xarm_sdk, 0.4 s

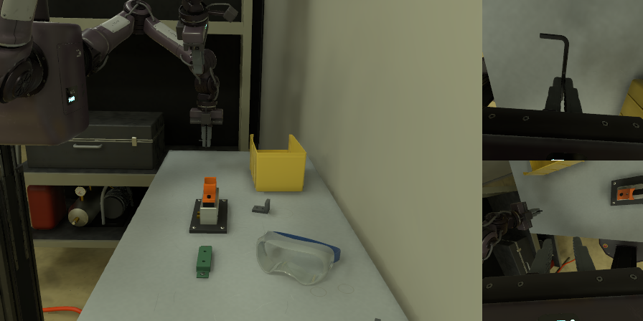R 433 65 381, 4 50 -87, -7 -86 -50, 30. L 436 385 87, -1 -1 -100, 100 -2 -1, 4. Base. Camera 505 -1014 460, 4 95 -30, 100 -3 2
right.set_servo_cartesian([433.5, 65.2, 381.3, -150.0, 0.2, -4.7])
right.set_gripper_position(235)
left.set_servo_cartesian([436.3, 384.9, 86.7, -179.5, 0.5, 89.1])
left.set_gripper_position(34)
base.move(0.0, 0.0, 0.0)

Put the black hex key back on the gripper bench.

right.set_servo_cartesian([433.4, 65.0, 381.3, -149.9, 0.3, -4.7])
left.set_servo_cartesian([434.0, 393.4, 48.1, -179.9, 0.2, 105.3])
left.set_gripper_position(3)
